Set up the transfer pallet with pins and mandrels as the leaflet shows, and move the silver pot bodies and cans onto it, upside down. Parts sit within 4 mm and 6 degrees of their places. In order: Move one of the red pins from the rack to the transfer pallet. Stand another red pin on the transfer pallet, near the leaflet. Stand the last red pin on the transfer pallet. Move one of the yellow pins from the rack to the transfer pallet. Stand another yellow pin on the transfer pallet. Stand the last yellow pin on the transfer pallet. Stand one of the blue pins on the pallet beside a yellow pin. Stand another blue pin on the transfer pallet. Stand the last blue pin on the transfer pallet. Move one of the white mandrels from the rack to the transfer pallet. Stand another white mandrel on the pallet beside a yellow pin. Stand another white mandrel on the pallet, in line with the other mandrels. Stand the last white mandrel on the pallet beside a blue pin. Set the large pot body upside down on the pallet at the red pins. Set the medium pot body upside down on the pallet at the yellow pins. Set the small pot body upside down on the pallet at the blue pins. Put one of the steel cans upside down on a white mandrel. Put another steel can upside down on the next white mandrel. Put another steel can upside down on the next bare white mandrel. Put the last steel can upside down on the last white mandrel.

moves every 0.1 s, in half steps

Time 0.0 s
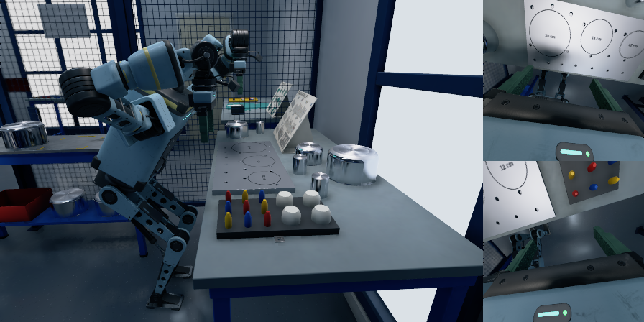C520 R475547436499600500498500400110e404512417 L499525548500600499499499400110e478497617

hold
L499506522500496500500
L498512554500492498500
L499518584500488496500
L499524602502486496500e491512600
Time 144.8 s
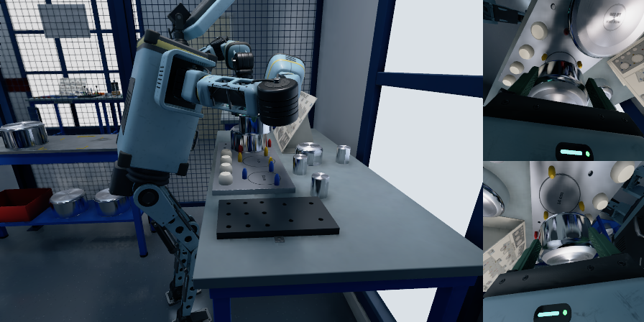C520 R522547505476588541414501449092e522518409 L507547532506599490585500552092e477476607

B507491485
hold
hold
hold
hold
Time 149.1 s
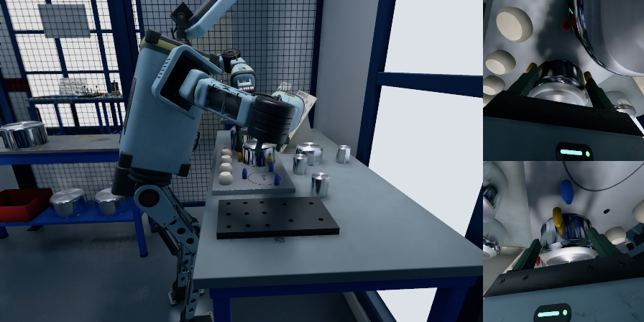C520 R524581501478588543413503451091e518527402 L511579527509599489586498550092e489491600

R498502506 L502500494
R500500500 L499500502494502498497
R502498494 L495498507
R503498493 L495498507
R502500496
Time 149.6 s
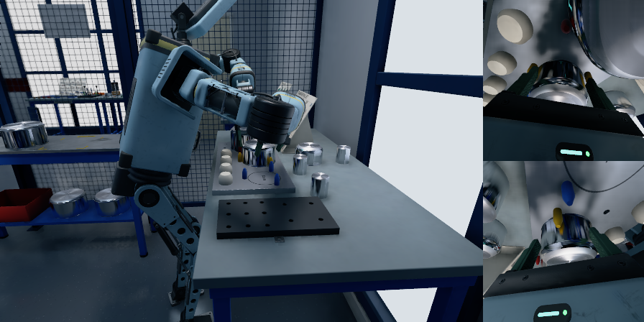C520 R525581500478587544413503450094e517527402 L510579528510599487587498550092e488491602

hold
hold
L499500502500500500503
hold
hold
hold
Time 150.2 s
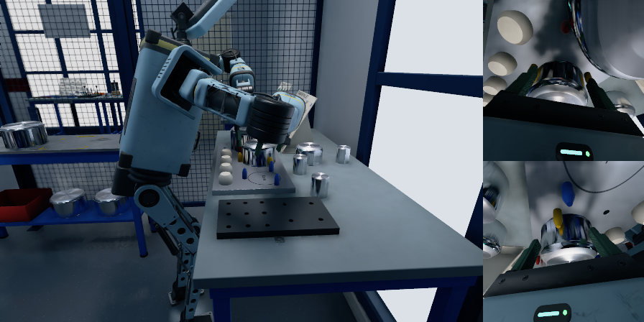C520 R525581500478587544413503450094e517527402 L510579528510599486587498549095e488491603

R502494494500500500506 L498494504500500500506
R506484492 L497484507
R507456494 L498462506
R513434501500498500500 L506442502500498500500
R542438513496490498500e532490528 L533436505497490497500
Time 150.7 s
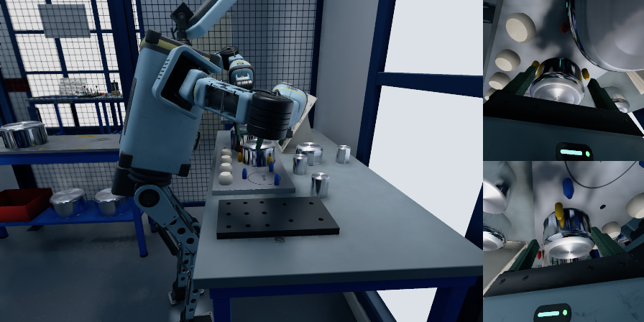C520 R527572499478587544413503450100e517524401 L510571529511599486587498550101e486487605

R575458523493482497500 L562444506492480494500
R594486529492476494500 L588466508490474494500
R600510531492476494500 L599490511490474492500e506512496
R602518530492476494500 L602500510489474491500e510518491
R604518531492476492500 L602502510489472489500
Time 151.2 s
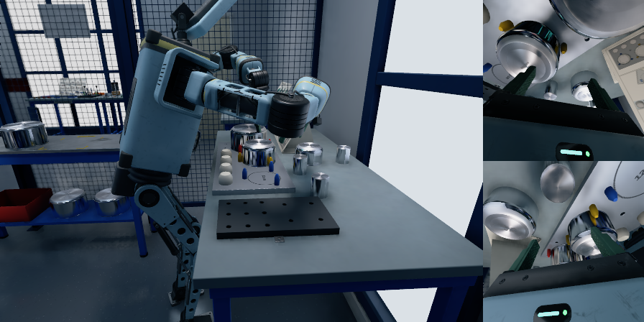C520 R551569506473591533426502433100e531528419 L533563532520596481573498568101e486487606

R604518531492478492500e544500588 L602504510489472489500
R604520531492478492500 L600506509489472489500
R602520530492476492500 L594518509489474491500
R599522528492478492500 L581536508490476492500
R588518524492480492500 L553548507494484493500
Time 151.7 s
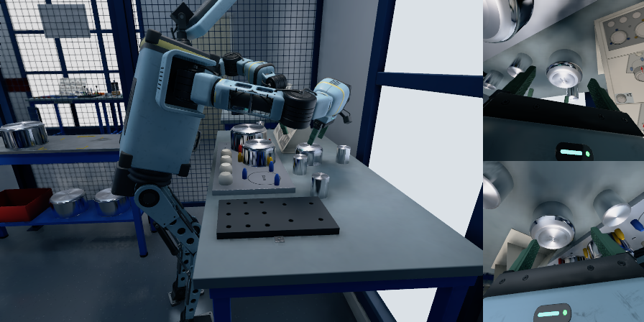C520 R578574514472594521442501419100e542527446 L558567535532592479554500584101e490496601

R572514519494484493500 L523554503
R545510512495490496500 L504538500499498497500
R518506503 L501516498
hold
R503502499
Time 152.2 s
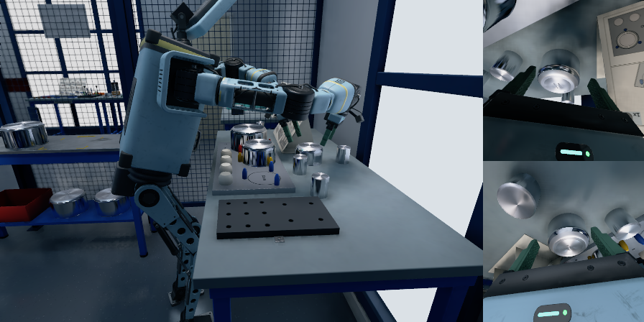C520 R588575517473595516449500414100e544525459 L561575535535591479551500586101e491501599

L500502500
hold
R500500500
hold
R500502500501500498465 L500502500500500500465
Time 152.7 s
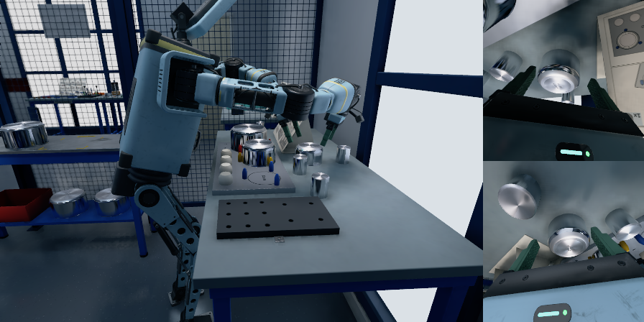C520 R589576517473595516449500414100e544525460 L561576535535591479551500586101e491501599

R498524499 L498522499
R496548498 L498546499
R494558498 L499554497
R496550500 L499548497
R490530504 L507530494
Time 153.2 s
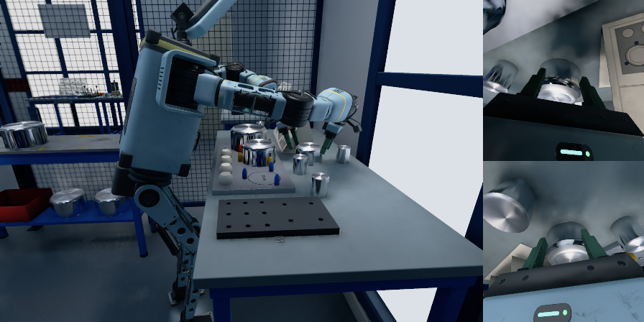C520 R588586517474595516449500414065e543530459 L561586535535591479551500586066e492507598

R483512510e499502493 L515510489
R482500512 L518500488
R482500512 L517500490
R479502515 L519498491
hold
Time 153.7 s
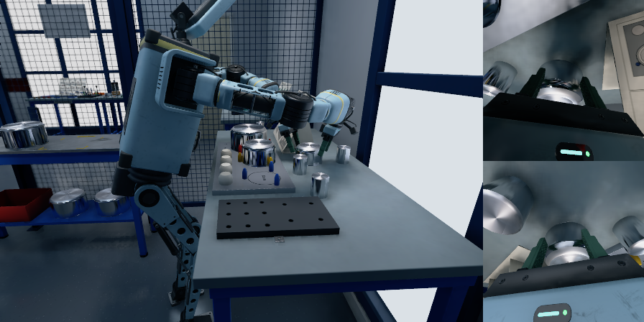C520 R586588517477596515447501415067e542531457 L562588533533592480552500586068e493510594

L521498491
R480500518503496508500
hold
hold
R478482517 L518478492
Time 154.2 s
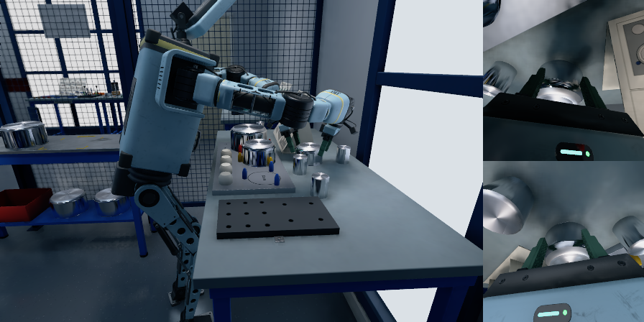C520 R586588517477596515447501415067e542530457 L562588533532593480552500586068e493510594

R476460516 L516456492497500492500
R465440511503502508500 L508430490497504492500
R449432507503508508500 L494420489497510492500
R434432503504512506500 L480420485495514491500e490448524
R420438499506514507500e491486438 L468428482494516493500e487448527
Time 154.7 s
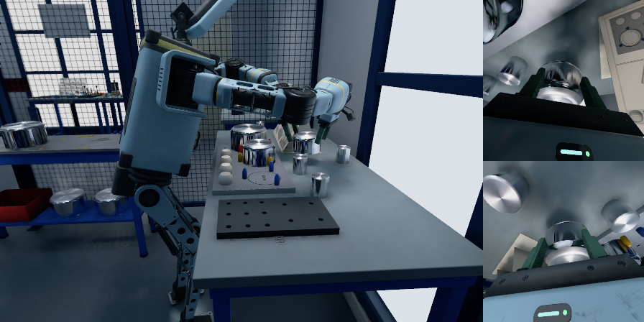C520 R580572516479596516441501419067e542526448 L558573533531593479558500582068e491500599

R413446496505514509500 L459434479494516493500
R408448496505514509500 L455434477494518493500
R406452496506514507500 L454438476493518495500
R406450496506514507500 L454438476493518495500
R408452498506514507500 L452442474493518495500
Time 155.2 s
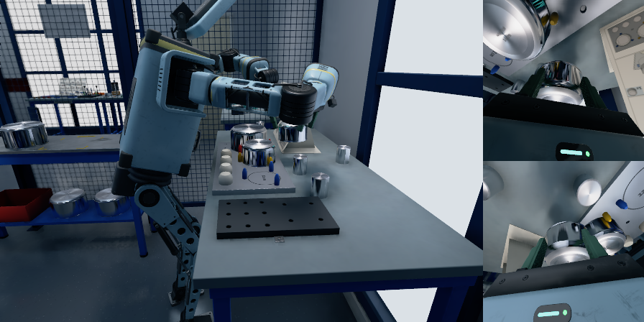C520 R562558510482596520428501430067e538522431 L543559531526593474571500571069e486489607

R412460498506512507500 L455448473492516494500
R429484503506508507500 L468472474492512494500
R448508511506504507500 L483498478
R465514516 L500504480492504494500
hold
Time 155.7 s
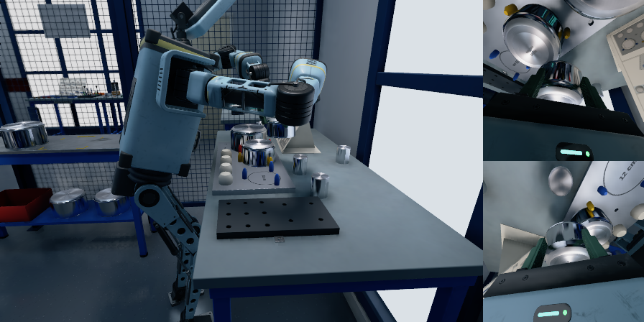C520 R549555506483596521422500437068e535521424 L532555529523593472577500564069e484486610

R482502518 L512492481
hold
B500500499
B497499491
B492498476
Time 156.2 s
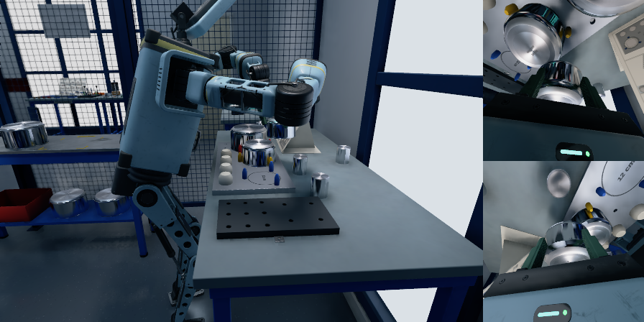C520 R549555504484596521421500439068e534521423 L532555527522593471578501562069e484486609

B487497459
B483496445
B480495436
B478495433
B479495435
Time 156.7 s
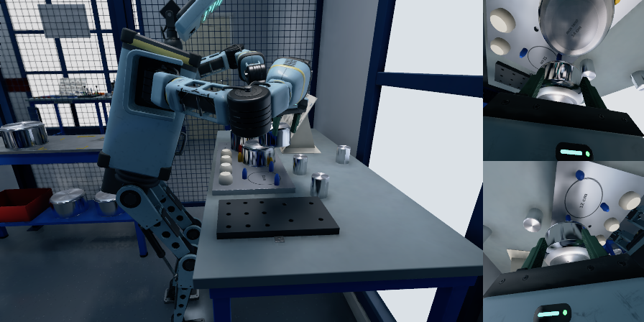C520 R534555471489596525409500458068e505521397 L523555497516593467590500544068e494486590

B481496441
B485496452
B490497468
B496499485
hold
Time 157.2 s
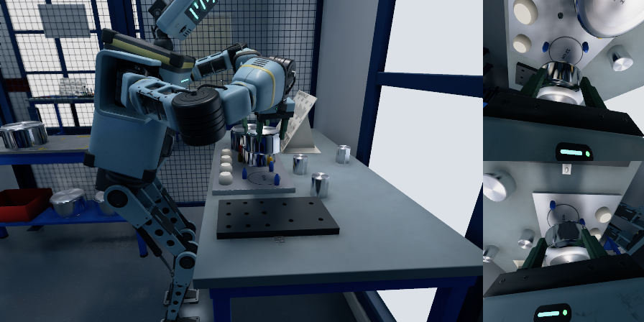C520 R522554454492596526405501470068e480521382 L515555481511593465595500532069e499486575

hold
L507490480
hold
hold
hold
hold
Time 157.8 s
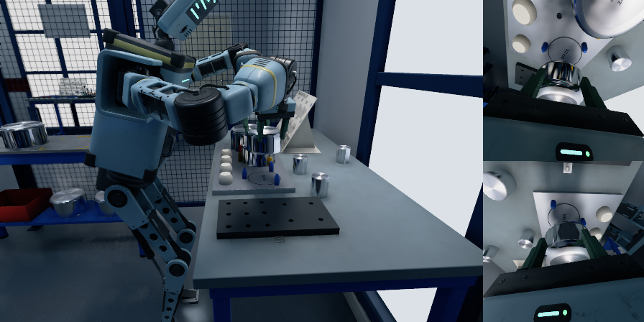C520 R523554455492596526405500469068e480521383 L515555482511593465595500532069e499486575

R491532526512496502500 L507518480494500496500
R491560526514496502500 L505544480496500496500
R491570526514496502500 L505554480496500496500
R493560526514496502500 L507546480496500496500
R491538526 L505526480
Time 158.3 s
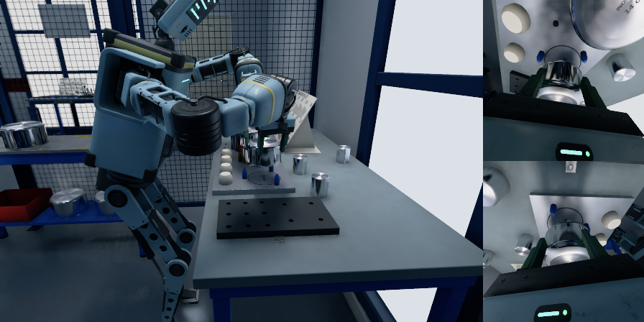C520 R523567455492595530405502469068e477527381 L516567482512594469595499532069e501491572

R491516526 L505506480
hold
hold
L505492478492502496500
hold
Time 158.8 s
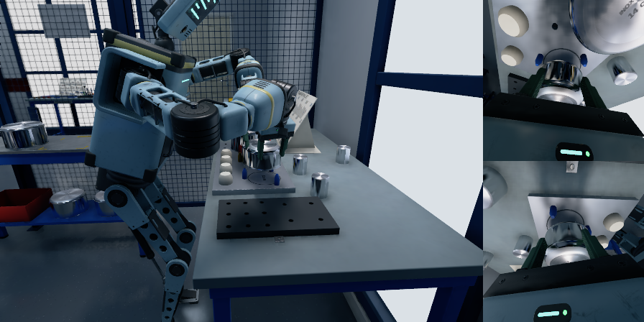C520 R523569455492595531405502469068e477528381 L516569483512595470595499532069e501492571

hold
R491518524 L507510480
R493536526 L509528482
R493550526 L507542482
R493552526 L507542480
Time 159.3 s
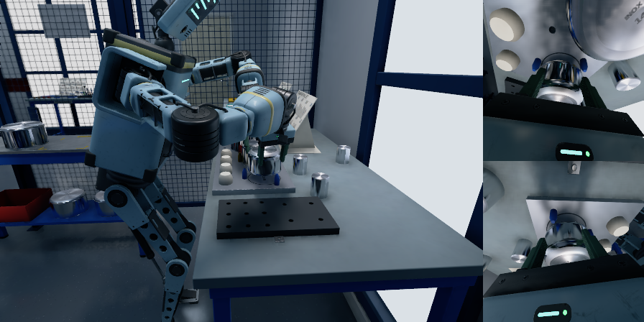C520 R524576456492595531405502469068e477530382 L516575483512595470595498532069e502496571

R491546524 L505538480
R491532524 L505526478e502516488
R491518524 L505512478
hold
hold
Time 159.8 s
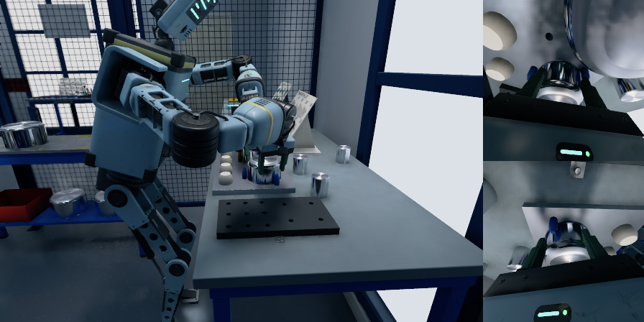C520 R524583456492595531405502469068e476533382 L516582483512595470595498532069e502499569

hold
R489506524508498502500
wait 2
R494502516508498502503 L502496486
R498500508 L502496494
R502500502506498502500 L502498500
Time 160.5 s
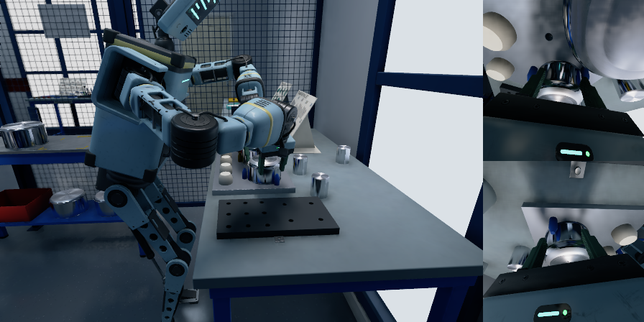C520 R524583456491594533405502469066e475533382 L516582483513594468595498532067e502499570

R502498498 L500498504494500498503
R502498496 L500498504
hold
hold
hold
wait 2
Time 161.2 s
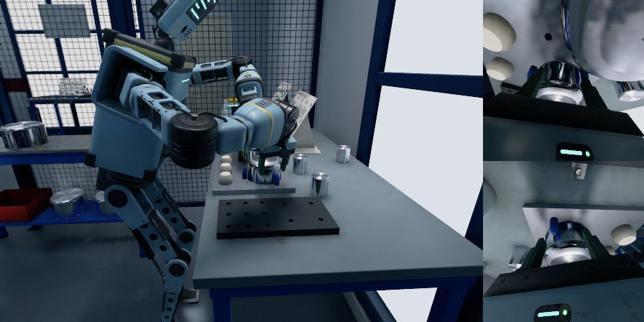C520 R524582455491593534405502468071e475533381 L516582484513593466595498532071e502499572

R502494496500500500509 L498494506500500500509
R502486492 L498484510
R506472492500496500500 L498458508
R508462496498492498500 L498436512502502500500
R512464498498488498500 L497428538506512500500
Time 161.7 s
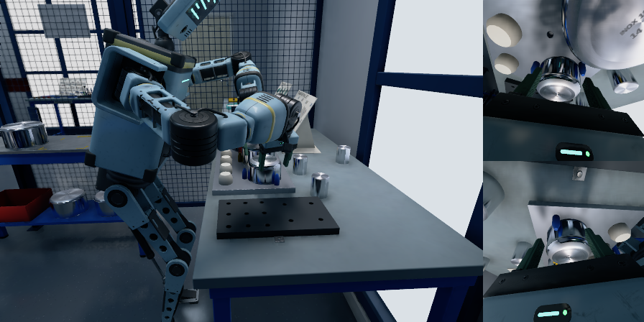C520 R526577454490594534406503466080e476531381 L516573486514593466595498532080e501494576

R514474496496484496500e518484509 L492436568510520498500e480454561
R520482497496480496500e520486513 L491456592512524496500e478462577
R524488495494476494500 L489476604512526498500e476480585
R526496495494474494500 L489486608512526498500e471488587
R526500495494474494500 L489490610512526498500e465488587
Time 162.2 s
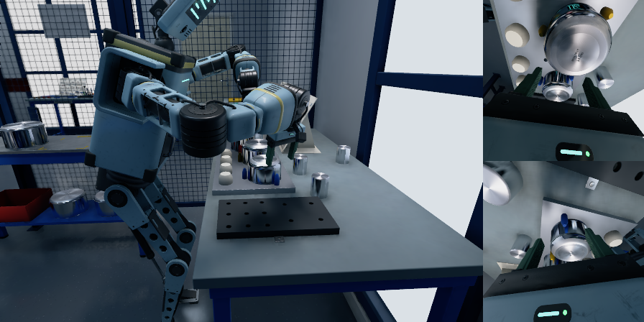C520 R531573453489595528415505448080e481528385 L513562510509596473599493510080e495486596

R526500493494474494500 L489490610514526498500e461492587
R526502493496474494500 L489490610514526498500e458498585
R526506493496474494500 L489490610514526498500e454502581
R528502495494474492500 L491486608512526496500e446498578
R526504493494476494500 L491488610512526496500e442502574
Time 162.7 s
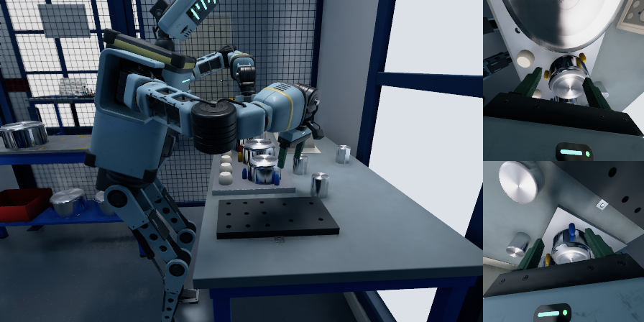C520 R538573451488597521431507428080e486528390 L510559539507598482598490485080e483485619

R526504495494476494500 L489490610514526498500e438506574
R528506493494474494500 L489490610514526498500e436510566
R528506493494474494500 L491488608514526498500e432514566
R526504493494474494500 L491488608514526496500e428514560
R526502495496474492500 L491488610514526496500
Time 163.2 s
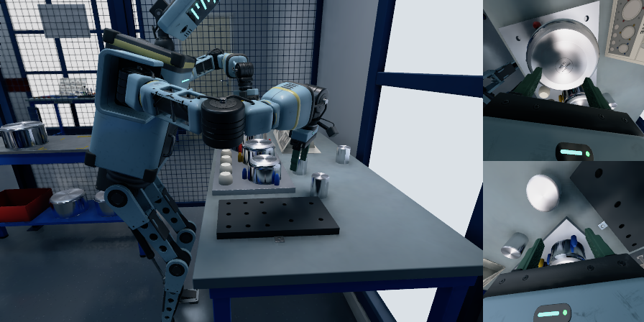C520 R546574449490599514451507413080e490527395 L507556568507599492591490460080e464488637

R526506495496476494500 L491488610512524498500
R528504493494476494500 L493486610512524498500
R528504495494474494500 L493488610514526496500
R528504493494474492500 L493488610514526496500
R528504495494474492500 L493486608514526496500
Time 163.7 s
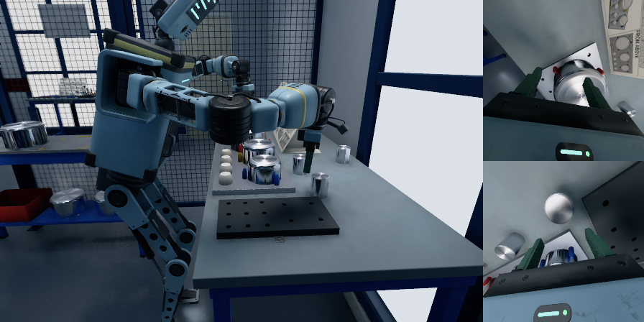C520 R553576447493600507473505404080e494526399 L505553598509600501579494439080e444498649

R528504493494474494500 L493486610514526496500
R528504495496474494500 L493488610514524496500
R528504493496476494500 L493492604512524498500
R528504495494476494500 L496508582510518498500
R526504495494476494500 L498524558508512498500
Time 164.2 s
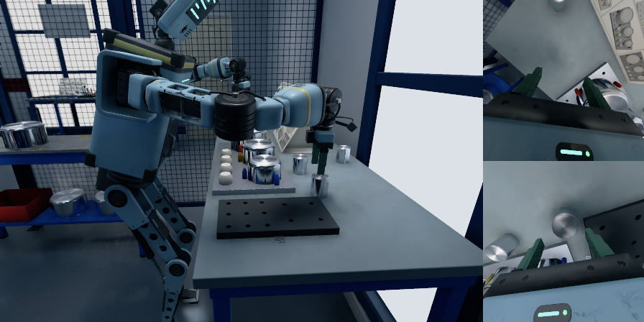C520 R561577446498600502497502400080e497525404 L502551625513599509563499422080e427507654

R518502497496484496500 L499522530
R508502498 L500510510502502500500
R502500498500498498500
hold
R500500500
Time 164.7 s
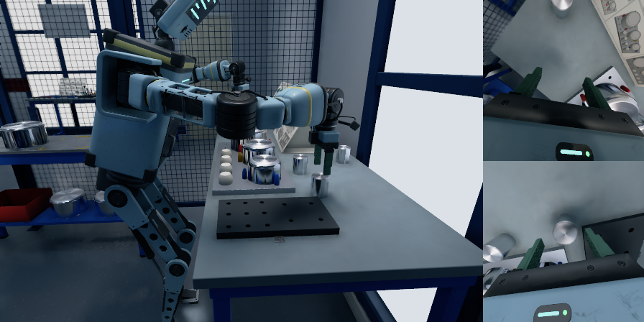C520 R563577445500600500505500400080e497525405 L502554628513599510561500421080e425509654

hold
hold
hold
R494526498
R490552498
R492560498
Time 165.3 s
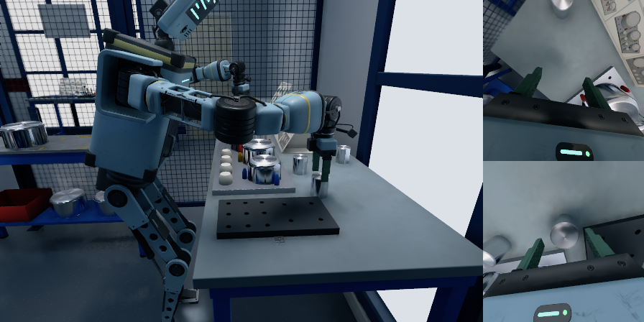C520 R562584445500600500505500400080e496527404 L502554628513599511561500421080e425509654

R500550498e498514502
R502532500
hold
hold
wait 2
R500500500500500500469
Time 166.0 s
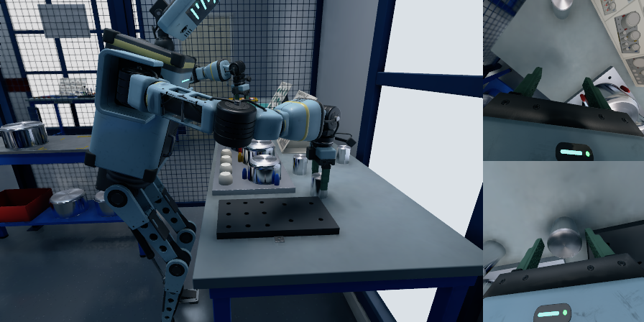C520 R562590445500600500505500400080e496530405 L502554628514599511561500421080e425509654

hold
hold
hold
hold
hold
R500482500500500500492
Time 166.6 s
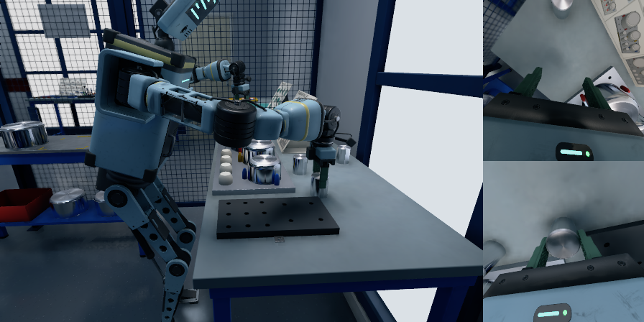C520 R562590445500600500505500400055e496530405 L502554628514599511561500421080e425509654

R498450500
R498420502
R494402506
R484400516500496502500
R471406529500488502500
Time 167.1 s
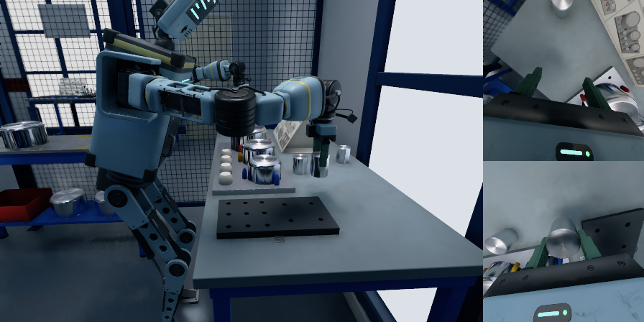C520 R560569446500600500506500400055e497522403 L502554628514599511561500421080e425509654

R457422545500482500500e502466496
R442442558500480500500e500474496
R432466568500480500500
R428484574500480502500
R428494576500480502500
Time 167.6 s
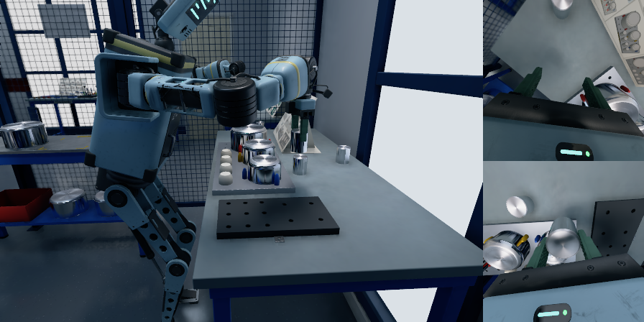C520 R545556462501600500524500403055e497517403 L502554628513599511561500421080e425509654

R428496578500480500500e511482518
R426498578500482500500e513476522
R424498578500482502500e515488530
R426500578502480502500
R428498578502480500500
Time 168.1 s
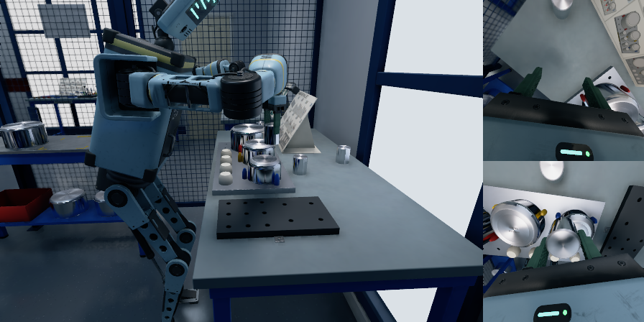C520 R525555483500600500541500409055e501514411 L502554628514599511561500421080e425509654

R426498576500480500500
R426496576500480500500e520472557
R426498576500480502500e520466561
R426498576500482502500e518482571
R426498578500482500500e516494578
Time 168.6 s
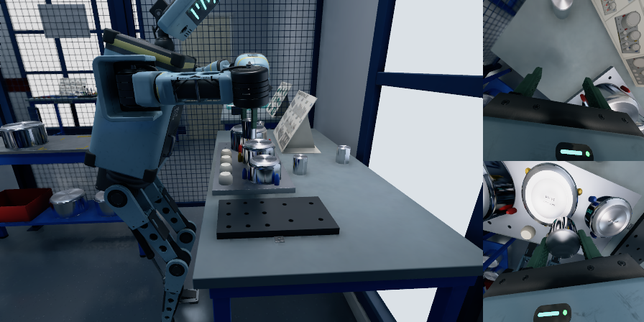C520 R504554503500600500557500418055e507510427 L502554628513599511561500421080e425509654

R428496578502480500500e512494582
R428504576500480500500
R426510574500480500500
R434528566500482500500
R450558553502484502500
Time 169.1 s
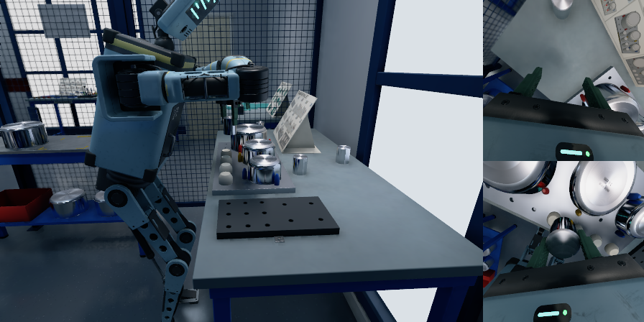C520 R485557523501600499571499429055e508510450 L502554629513599511561500421080e425509654

R469574533502490502500
R488572514
R498554504
R500526500
R500506500
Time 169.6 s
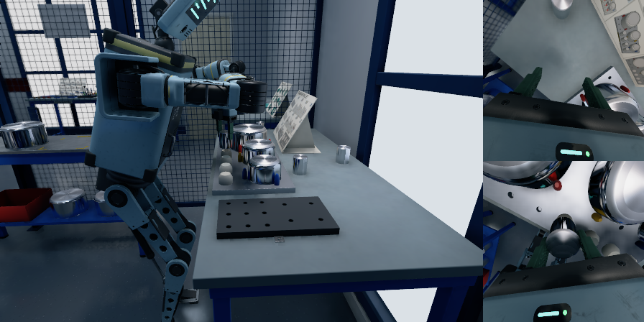C520 R481572528500600500574500433055e507519455 L502554628513599511561500421080e425509654

R500500500
hold
hold
R500516496
R500532492
R500544494
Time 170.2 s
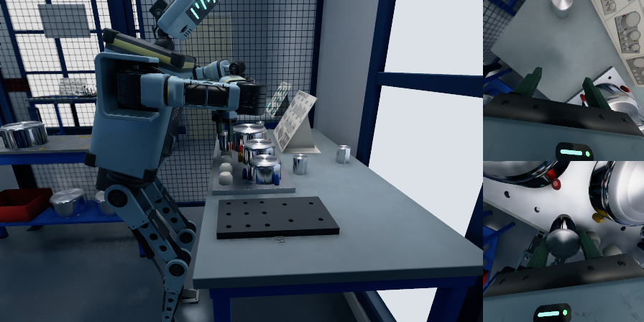C520 R481576527500600500574500433055e507521454 L502554628514599511561500421080e425509654

R500544498e498516500
R500540500
R500530500
R500516500
hold
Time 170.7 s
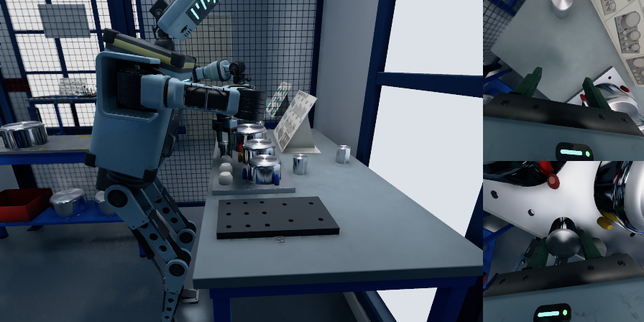C520 R481584527500600501574501433055e507525454 L502554628514599511561500421080e425509654

hold
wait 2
R500506500498500500525
hold
L500500500
hold
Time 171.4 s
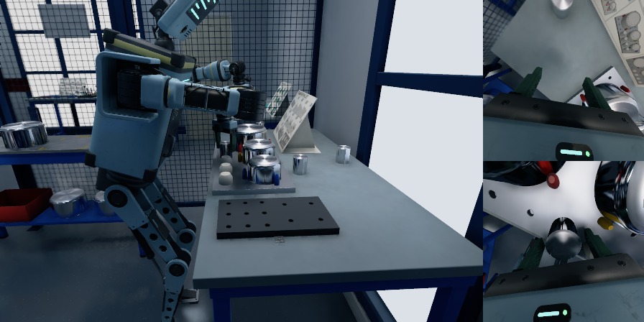C520 R481585527500600500574500433080e507526454 L502554628513599511561500421080e425509654

hold
hold
R500480500
R500450500
R508424494500502500500
R524412487500508500500
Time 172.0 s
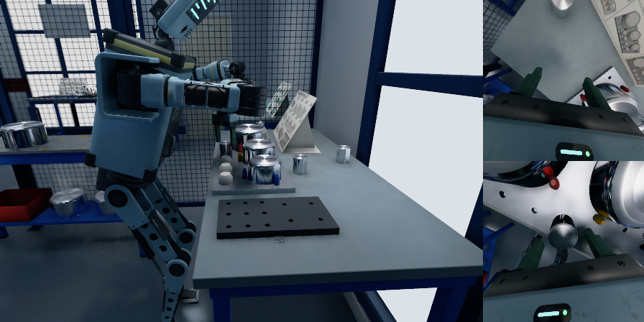C520 R482576526500600500573500432080e508521454 L502554628514599511561500421080e425509654

R547422477500516500500
R571448468500524500500
R589474461500528500500
R595494457500528500500e500490442
R595502457500526500500
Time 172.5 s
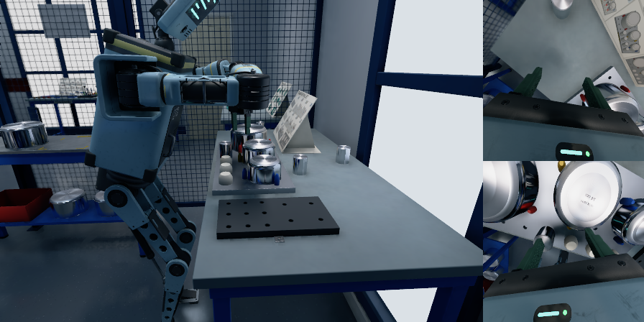C520 R501564518500600500558500418080e508514441 L502554628514599511561500421080e425509654

R595504457500526500500
R597504457500528500500
R597504457500528500500
R595506457500526498500
R595506457500526498500
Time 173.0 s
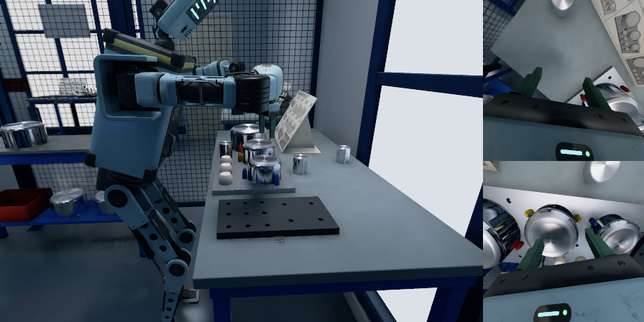C520 R527565506500600500535500406080e507515431 L502554628514599511561500421080e425509654

R595504457500528500500e498494492
R595504457500528500500e500492498
R593512459500526498500e502500506
R589528461500526498500e502510514
R569542470500522498500
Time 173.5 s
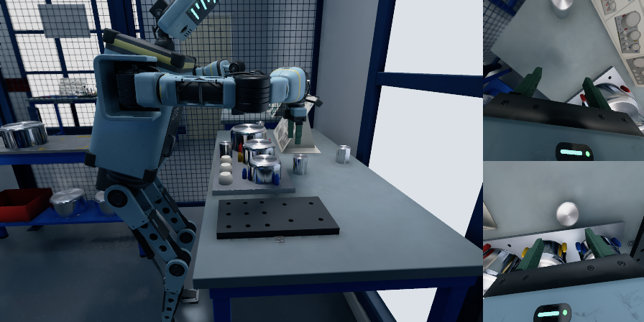C520 R552568495499600500510500401080e507515432 L502554628514599511561500421080e425509654

R536556485500512498500
R512552496
R502526500
R500506500
R500502500
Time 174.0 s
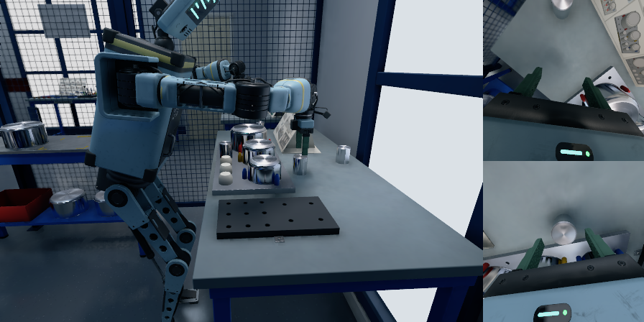C520 R557578492500600500505500400080e507519434 L502554628514599511561500421080e425509654

hold
hold
hold
R498528500
R498554500
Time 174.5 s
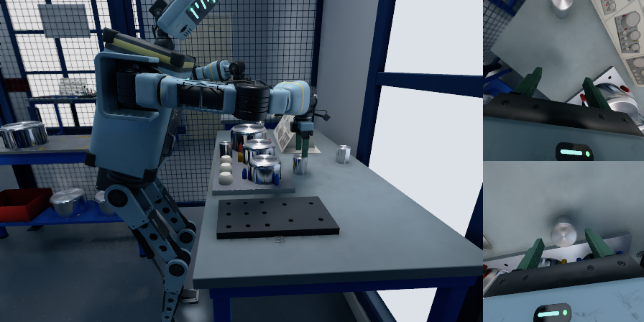C520 R557582492500600500505500400080e507521434 L502554628514599511561500421080e425509654

R496564500
R498552500500500500500
R498532500
R500512500
hold
hold
